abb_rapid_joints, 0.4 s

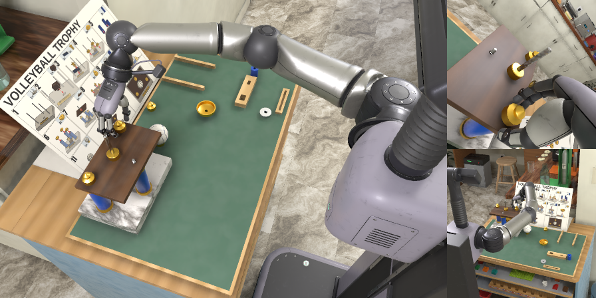R joints 90 24 97 49 -63 -75 -58, 618 -52 179, 0 0 -100, 17 99 0, 37, tips 13 14 105, 20 64 106, 6 64 105, -8 34 55. Torso joints 752. Base. Camera 207 372 866, 19 -53 -83, -94 -33 -1
MoveAbsJ [90.5,23.7,96.7,48.9,-63.4,-74.8,-57.9], vmax, fine, tool0;
g_MoveTo 37.4;
Set_thumb [12.6,14.0,104.7];
Set_index [20.3,63.8,105.8];
Set_middle [5.5,64.2,105.2];
Set_ring [-8.4,33.7,55.0];
Set_torso [752.1];
Set_base [0.0,0.0,0.0];

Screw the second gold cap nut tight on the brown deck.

MoveAbsJ [90.6,23.8,96.7,49.2,-63.5,-74.8,-57.6], vmax, fine, tool0;
g_MoveTo 25.1;
Set_thumb [12.6,20.0,104.7];
Set_index [20.3,56.8,105.8];
Set_middle [5.5,59.3,105.2];
Set_ring [-8.4,34.3,54.3];
Set_base [0.1,0.0,0.0];
